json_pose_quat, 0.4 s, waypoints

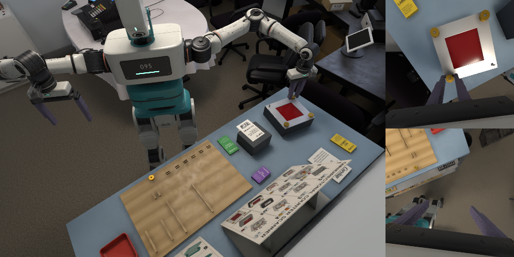R 329 -304 306, 0 0 -100, -1 -100 0, 128. L 131 705 92, 0 0 -100, 13 -99 0, 29. Base. Camera 947 166 930, -63 0 -78, 9 99 -7
{"right": {"position": [0.329, -0.304, 0.306], "rotation": [0.002, 1.000, -0.004, 0.001], "gripper": 0.128}, "left": {"position": [0.131, 0.705, 0.092], "rotation": [0.002, -0.998, -0.066, 0.000], "gripper": 0.029}, "base": [0.000, 0.000, 0.000]}

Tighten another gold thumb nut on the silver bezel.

{"left": {"position": [0.131, 0.704, 0.092], "rotation": [0.002, -0.999, -0.035, 0.000], "gripper": 0.013}}
